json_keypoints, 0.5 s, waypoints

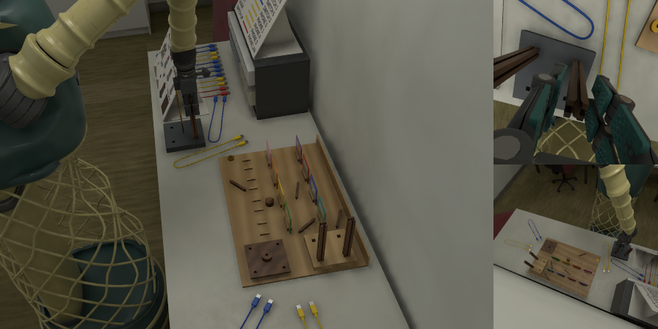R 533 101 992, -1 1 -100, -10 -100 -1, 33. Base. Camera 367 -1327 2068, 17 70 -70, 96 -29 -5
{"arm": {"points": [534.1, 100.0, 1111.5, 535.9, 127.1, 991.7, 530.9, 74.7, 991.4]}, "base": [0.0, 0.0, 0.000]}

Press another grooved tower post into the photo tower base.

{"arm": {"points": [534.7, 100.0, 1135.0, 536.5, 126.7, 1015.2, 531.4, 74.8, 1014.8]}}
